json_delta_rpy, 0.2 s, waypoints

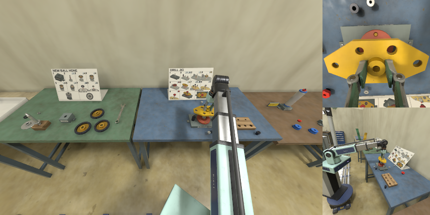R 665 241 153, 0 1 -100, -58 82 1, 33. Base. Camera 23 216 716, 58 40 -71, 56 -83 0

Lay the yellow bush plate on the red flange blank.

{"arm": {"position": {"x": 0.0, "y": 0.0, "z": -4.5}, "grip": 0.25}}
